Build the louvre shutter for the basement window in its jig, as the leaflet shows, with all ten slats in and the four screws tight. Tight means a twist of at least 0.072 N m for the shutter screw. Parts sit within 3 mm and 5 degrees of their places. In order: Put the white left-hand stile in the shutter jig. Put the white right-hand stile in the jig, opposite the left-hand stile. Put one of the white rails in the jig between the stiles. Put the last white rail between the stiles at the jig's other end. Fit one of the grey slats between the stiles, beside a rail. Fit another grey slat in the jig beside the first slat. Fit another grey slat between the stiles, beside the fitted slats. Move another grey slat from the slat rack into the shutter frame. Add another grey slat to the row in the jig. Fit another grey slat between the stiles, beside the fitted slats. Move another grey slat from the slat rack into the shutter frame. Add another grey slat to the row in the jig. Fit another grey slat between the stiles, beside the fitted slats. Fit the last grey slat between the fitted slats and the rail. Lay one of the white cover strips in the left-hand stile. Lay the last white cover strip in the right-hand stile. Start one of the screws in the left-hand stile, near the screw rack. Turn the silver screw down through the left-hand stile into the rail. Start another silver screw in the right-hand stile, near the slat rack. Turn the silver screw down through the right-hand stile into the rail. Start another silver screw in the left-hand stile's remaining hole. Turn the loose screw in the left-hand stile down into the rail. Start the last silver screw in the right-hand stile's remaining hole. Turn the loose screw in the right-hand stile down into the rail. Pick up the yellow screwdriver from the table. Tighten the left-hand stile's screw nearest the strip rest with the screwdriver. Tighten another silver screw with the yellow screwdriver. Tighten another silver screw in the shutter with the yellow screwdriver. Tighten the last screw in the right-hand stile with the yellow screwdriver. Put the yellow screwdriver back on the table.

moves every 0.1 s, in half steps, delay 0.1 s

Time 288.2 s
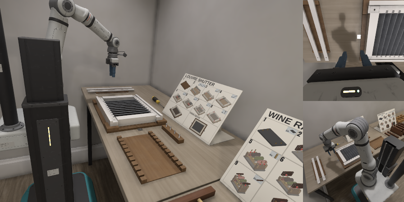C518 R435560568500600500552500415042e386462500

hold
B500500500
hold
hold
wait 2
R492506512
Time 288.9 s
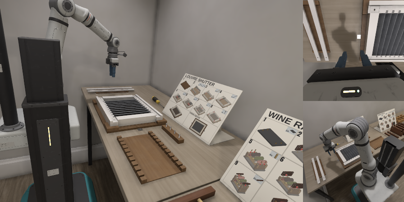C518 R435559567500600500552500415042e386462500

R484514525500502500500
R473522540
R466528549500504500500
R460532558500504500500
R455534565500504500500
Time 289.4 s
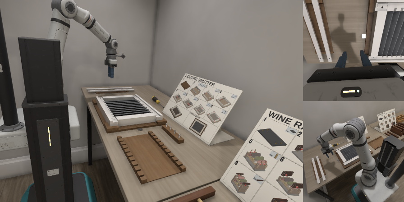C518 R431563575500600500551500414042e387463505

R453536567500504500500
R455538567500504500500
R457540567502504500500
R457540567502504500500
R456540563500504500500
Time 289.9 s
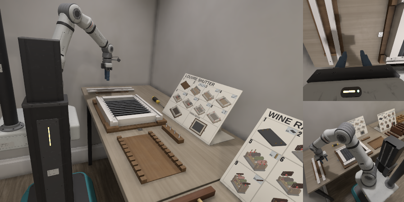C518 R421572590500600499548499412042e388468519

R460542558500504500500
R466552549
R474560537
R484564525
R493560516
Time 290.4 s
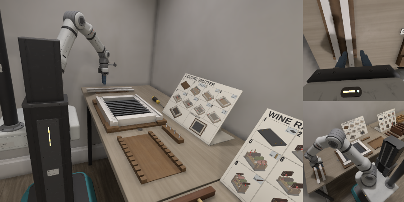C518 R410586606501600499545499411042e387476533

R495550507
R497536505
R498518502
R500506500500502500500
hold
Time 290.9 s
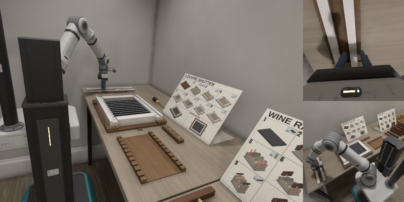C518 R409597609500600499545499411042e388481540

hold
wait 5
R500502500500500500492
R500504500
R500510502
R500512502502500502500
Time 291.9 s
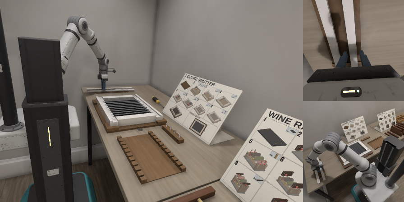C518 R409598609500600499544499410034e388481540

R498512502
R498510500
R498508500
R500506502
hold
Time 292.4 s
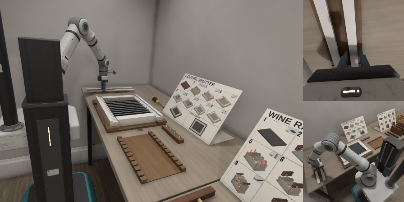C518 R409601609500600500544500410034e389482541

hold
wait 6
R500500498500498500466
hold
R500500500500500500500
hold
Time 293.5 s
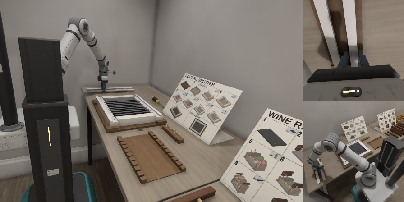C518 R409601609500600500545500411028e389482541

hold
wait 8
R500482500
R502464500
R505442495
R512432490
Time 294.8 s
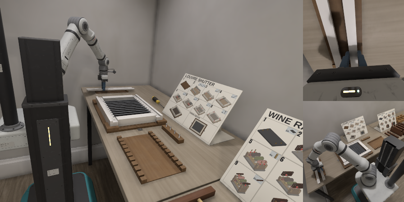C518 R409598609500600500545500411024e388481540

R526428475
R540432462
R550442452500504500500
R554452450500510500500
R554468452498518500500
